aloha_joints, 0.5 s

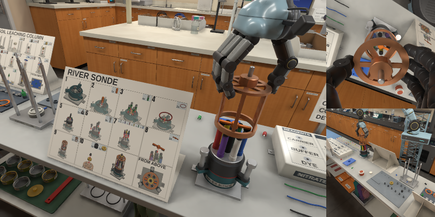R joints 75 33 24 98 -16 52 -145, 424 -573 316, 0 0 -100, -17 98 0, 96, tips 0 -60 176, 30 50 178, 0 60 178, -30 51 178. Torso joints 606. Base. Camera 3 -413 480, 86 6 -51, 11 -99 6
[1.314, 0.577, 0.420, 1.714, -0.284, 0.911, -2.523, 0.63, 0.000, -0.060, 0.176, 0.030, 0.050, 0.178, 0.000, 0.060, 0.178, -0.030, 0.051, 0.178, 0.606, 0.000, 0.000, 0.000]

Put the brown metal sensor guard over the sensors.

[1.309, 0.591, 0.414, 1.721, -0.291, 0.891, -2.517, 0.54, 0.000, -0.037, 0.174, 0.030, 0.038, 0.177, 0.000, 0.045, 0.178, -0.030, 0.038, 0.177, 0.606, 0.000, 0.000, 0.001]
